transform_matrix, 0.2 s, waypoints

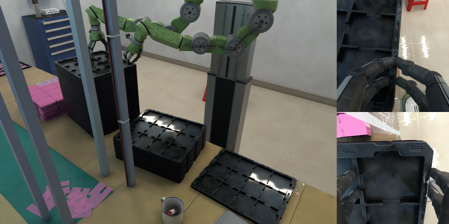R 362 -714 386, 0 0 -100, -99 16 0, 115, tips 18 -66 148, 18 65 147, -18 65 147, -18 -66 147. L 350 -450 395, -4 -57 -82, -100 8 0, 0, tips 18 8 146, 18 -5 146, -18 -13 146, -18 12 146. Camera 1340 605 909, -67 -52 -53, -61 79 -1
right matrix: -0.159 -0.987 0.002 0.362 -0.987 0.159 -0.001 -0.714 0.001 -0.002 -1.000 0.386; gripper: 0.115; thumb: 0.018 -0.066 0.148; index: 0.018 0.065 0.147; middle: -0.018 0.065 0.147; ring: -0.018 -0.066 0.147
left matrix: -0.068 -0.997 -0.044 0.350 -0.818 0.081 -0.570 -0.450 0.572 -0.003 -0.821 0.395; gripper: 0.000; thumb: 0.018 0.008 0.146; index: 0.018 -0.005 0.146; middle: -0.018 -0.013 0.146; ring: -0.018 0.012 0.146

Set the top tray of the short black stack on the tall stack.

right matrix: -0.160 -0.987 0.001 0.362 -0.987 0.160 0.000 -0.714 0.000 -0.001 -1.000 0.385; gripper: 0.107; thumb: 0.018 -0.067 0.148; index: 0.018 0.066 0.147; middle: -0.018 0.066 0.147; ring: -0.018 -0.067 0.147
left matrix: -0.067 -0.997 -0.046 0.350 -0.819 0.081 -0.568 -0.450 0.570 0.000 -0.822 0.394; gripper: 0.015; thumb: 0.018 0.020 0.146; index: 0.018 -0.019 0.147; middle: -0.018 -0.018 0.146; ring: -0.018 0.018 0.146
